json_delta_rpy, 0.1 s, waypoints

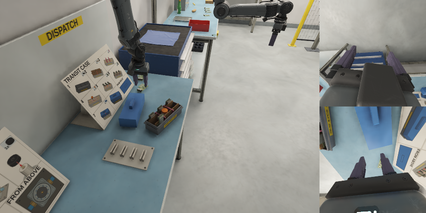R -87 -386 127, -4 12 -99, -95 -32 0, 44. L 461 363 211, 0 0 -100, 0 -100 0, 94. Base. Camera 461 -1116 708, -39 66 -64, 86 50 -1

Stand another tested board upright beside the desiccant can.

{"right": {"position": {"x": -28.8, "y": 29.5, "z": -20.0}, "rotation": {"roll": 10.5, "pitch": 3.6, "yaw": -8.5}}, "left": {"position": {"x": -0.2, "y": -0.1, "z": 0.3}}, "base": {"forward": 0.1, "left": 0.0, "turn_left": 0.0}}
